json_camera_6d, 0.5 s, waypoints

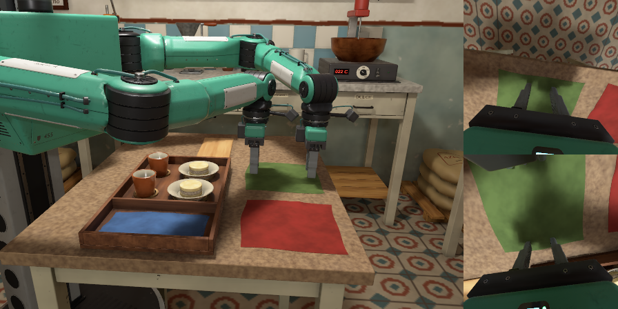R 60 29 949, -1 94 34, -11 33 -94, 40. L 204 39 933, -1 94 34, -11 33 -94, 40. Base. Camera 373, 1 -94 -34
{"right": {"position": [0.060, 0.029, 0.949], "rotation": [0.994, 0.050, -0.102, -0.113, 0.333, -0.936], "gripper": 0.040}, "left": {"position": [0.204, 0.039, 0.933], "rotation": [0.993, 0.051, -0.102, -0.113, 0.334, -0.936], "gripper": 0.040}, "base": [0.000, 0.000, 0.000]}

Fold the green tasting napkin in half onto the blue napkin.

{"right": {"position": [0.059, 0.042, 0.950], "rotation": [0.993, 0.049, -0.103, -0.113, 0.333, -0.936], "gripper": 0.040}, "left": {"position": [0.204, 0.051, 0.936], "rotation": [0.993, 0.051, -0.102, -0.113, 0.333, -0.936], "gripper": 0.040}, "base": [0.000, 0.000, 0.000]}
